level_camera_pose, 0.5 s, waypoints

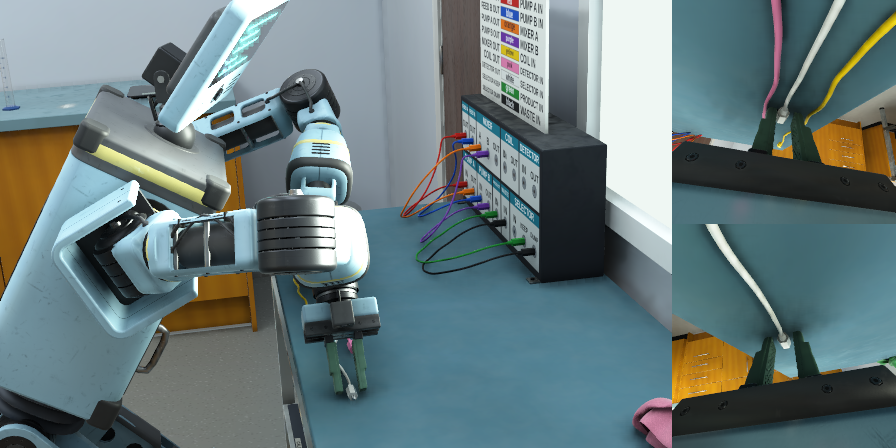R -21 664 1256, 10 76 -64, 99 -1 15, 24. L -84 663 1680, -9 76 64, -99 0 -13, 20. Base. Camera 1540, -2 32 95, 100 6 0
R495666564510576436599499515024 L479666670491576564401500487020 B500500500

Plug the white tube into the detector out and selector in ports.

R495666564509576436599500514000 L479666670491576564401500487000
